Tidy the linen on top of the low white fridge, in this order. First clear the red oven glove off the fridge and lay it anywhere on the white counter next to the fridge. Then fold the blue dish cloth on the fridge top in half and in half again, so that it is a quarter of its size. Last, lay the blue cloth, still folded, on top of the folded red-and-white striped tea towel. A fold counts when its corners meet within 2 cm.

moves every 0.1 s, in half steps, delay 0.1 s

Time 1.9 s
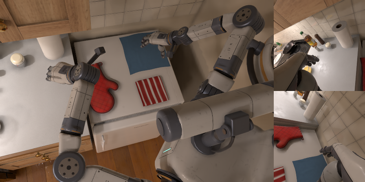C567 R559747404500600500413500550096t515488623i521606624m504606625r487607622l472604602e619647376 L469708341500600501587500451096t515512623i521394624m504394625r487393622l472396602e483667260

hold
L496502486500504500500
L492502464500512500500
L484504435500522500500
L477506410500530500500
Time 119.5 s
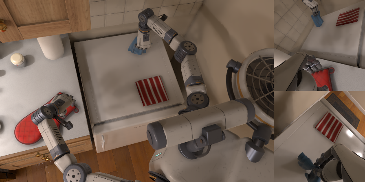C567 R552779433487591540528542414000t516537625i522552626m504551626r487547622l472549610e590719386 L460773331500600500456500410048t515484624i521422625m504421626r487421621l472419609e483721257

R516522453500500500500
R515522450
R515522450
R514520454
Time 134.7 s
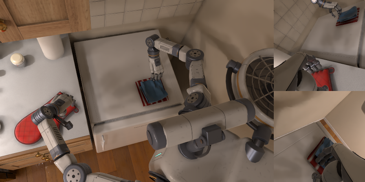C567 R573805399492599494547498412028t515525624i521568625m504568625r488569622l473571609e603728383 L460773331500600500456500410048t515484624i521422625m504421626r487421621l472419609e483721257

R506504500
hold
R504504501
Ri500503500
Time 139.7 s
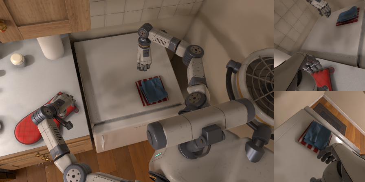C567 R554787410494597523522524406052t515513624i521580625m504580625r487580622l473582610e600723385 L460773331500600500456500410048t515484624i521422625m504421626r487421621l472419609e483721257

R500502485495524503500t500504500i500497500m500497500l500499499
R499504481495532503500t500503500i500496500m500495500r500496500l500497499
R500502479493536502500t500503500i500496500m500495500
R500502479493536502500t500504500i500496500m500495500l500495500
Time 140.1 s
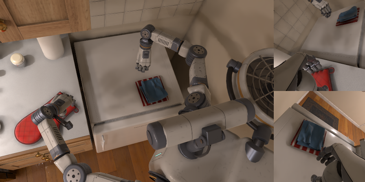C567 R554788406497598521502521402037t515521624i521572625m504572625r487572622l473575609e603723384 L460773331500600500456500410048t515484624i521422625m504421626r487421621l472419609e483721257

R502502480493536502500t500504500i500497500m500497500l500497500
R500502479495536503500i500498500m500498500
R500502479495536503500i500498500
R502502480493534502500t500504500i500498500m500498500
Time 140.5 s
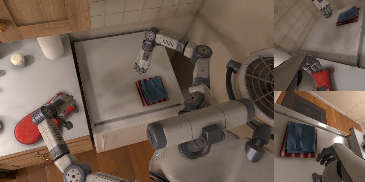C567 R555788402501598518475517405029t515525624i521569625m504569625r487569622l472571609e609721384 L460773331500600500456500410048t515484624i521422625m504421626r487421621l472419609e483721257

R501502482493534502500t500499500i500501500m500499500
R499504481493536502500t500499500i499500500
R500504479493536504500t500499500m500501500
R500502479494534505500i500499500
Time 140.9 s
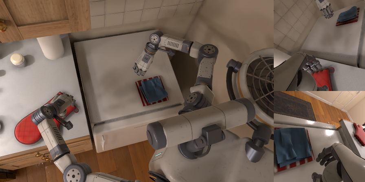C567 R555789397503599512450512414028t515525624i521569625m504568625r487569622l472571609e614717383 L460773331500600500456500410048t515484624i521422625m504421626r487421621l472419609e483721257

R502502480495534503500
R501502482493536502500
R500504485493536502500
R502504488495536503500
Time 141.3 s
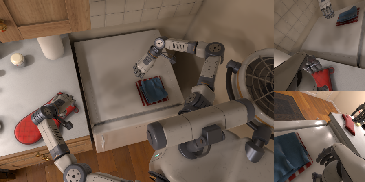C567 R555790393504600507428508431028t515525624i521568625m504568625r487569622l472571609e620711382 L460773331500600500456500410048t515484624i521422625m504421626r487421621l472419609e483721257

R502504488495534503500
R501508484493534502500
R501518475494530505500
R503528470496524505500
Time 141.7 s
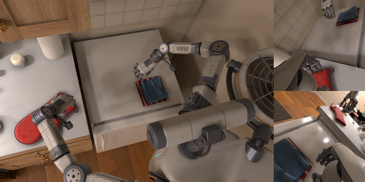C567 R555791389503600502413504452028t515525624i521568625m504568625r487569622l472571609e622705381 L460773331500600500456500410048t515484624i521422625m504421626r487421621l472419609e483721257

R503526476498518506500
R502518486499512504500
R502510494499506502500
R501504498500502500500
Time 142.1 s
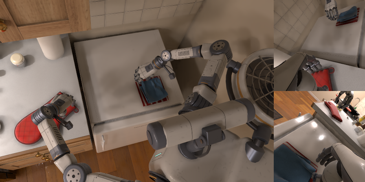C567 R556796385500600500407500463028t515525624i521568625m504568625r487569622l472571609e623703380 L460773331500600500456500410048t515484624i521422625m504421626r487421621l472419609e483721257

hold
hold
R501510498
R499518498
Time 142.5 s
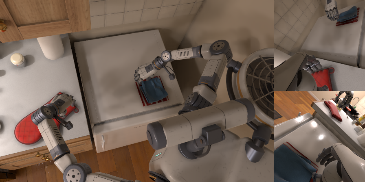C567 R556797385500600500407500463028t515525624i521568625m504568625r487569622l472571609e623704380 L460773331500600500456500410048t515484624i521422625m504421626r487421621l472419609e483721257

R499522498
R500522500
R501518498
R501512498
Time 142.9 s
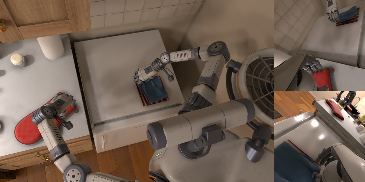C567 R556801384500600500407500463028t515525624i521568625m504568625r487569622l472571609e622707381 L460773331500600500456500410048t515484624i521422625m504421626r487421621l472419609e483721257

R500506500
hold
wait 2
Rt500505500i500496500m500495500r500494500l500495500
hold
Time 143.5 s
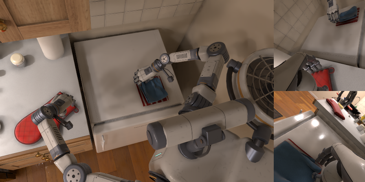C567 R556803384500600500407500463028t515525624i521568625m504568625r487569622l472571609e622708381 L460773331500600500456500410048t515484624i521422625m504421626r487421621l472419609e483721257

Ri500496500m500495500r500494500l500495500
Rt500504500i500496500m500495500r500494500l500495500
Rt500504500i500496500m500495500r500494500
Rt500504500i500496500m500495500r500494500l500495500
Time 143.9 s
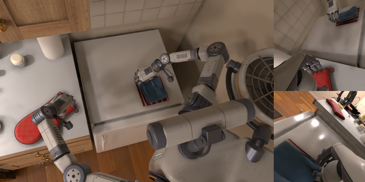C567 R556803384500600500407500463017t515531624i521563625m504562625r487562622l472565609e622708381 L460773331500600500456500410048t515484624i521422625m504421626r487421621l472419609e483721257

Rt500504500i500495500m500494500r500494500l500495500
Rt500504500m500495500r500494500
Rt500504500i500495500m500494500r500494499l500495500
Rt500504500i500495500m500494500r500494499l500495500
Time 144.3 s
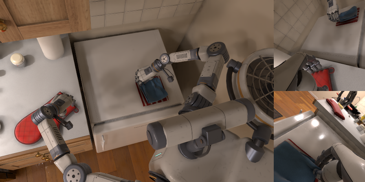C567 R556803384500600500407500463006t515535624i521558625m504556626r487554622l472559609e622708381 L460773331500600500456500410048t515484624i521422625m504421626r487421621l472419609e483721257

Rt500504500i500495500m500494500r500495500l500495500
Rt500505500i500495500m500494500l501495500
Rt499505500i500494499m500496499r500498500l501495500
Rt499507500i500493499
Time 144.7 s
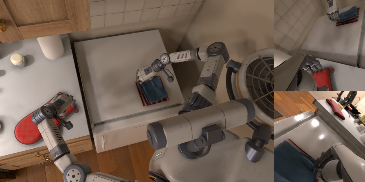C567 R556803384500600500407500463000t516538625i521553626m504550626r487548622l472553609e622708381 L460773331500600500456500410048t515484624i521422625m504421626r487421621l472419609e483721257

Rt500506499i500496499
Rt500510496i499494498m501496498l500499500
Rt501514495i499492497m501495498
hold
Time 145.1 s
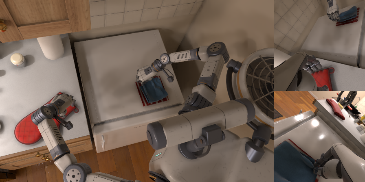C567 R556803384500600500407500463000t515538626i522552626m504548626r487547622l473549609e622708381 L460773331500600500456500410048t515484624i521422625m504421626r487421621l472419609e483721257

hold
hold
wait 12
R499500498500498494500
R495500494504498487500
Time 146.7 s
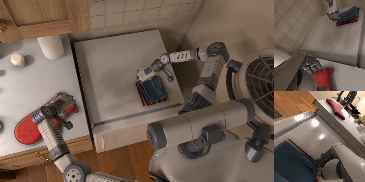C567 R556803384501600500407501463000t516538626i522552626m504548626r487547622l473549609e622708381 L460773331500600500456500410048t515484624i521422625m504421626r487421621l472419609e483721257

R493500489508498480500
R493500489512498474500
R493500489513498472500
R492500491513498472500
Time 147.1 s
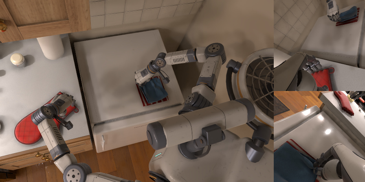C567 R555803382517598507410518461000t516539626i522552626m504548626r487547622l473549609e621711381 L460773331500600500456500410048t515484624i521422625m504421626r487421621l472419609e483721257

R492500491513498471500
R492502491513500472500e471532506
R494500494509500478500
R495500494507498483500
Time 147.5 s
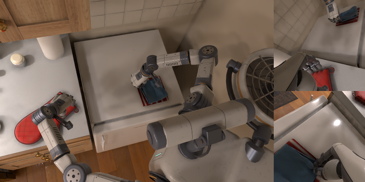C567 R554803380537592515416540463000t516539626i522552626m504548626r487547622l473549609e616718382 L460773331500600500456500410048t515484624i521422625m504421626r487421621l472419609e483721257

hold
hold
hold
hold
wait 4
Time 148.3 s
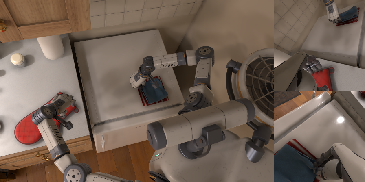C567 R554802380541589518418545464000t516539626i522552626m504548626r487547622l473549609e613721383 L460773331500600500456500410048t515484624i521422625m504421626r487421621l472419609e483721257

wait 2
R502500501501504496500
R502500501504508493500
R504502499505510491500
R505502497505512489500
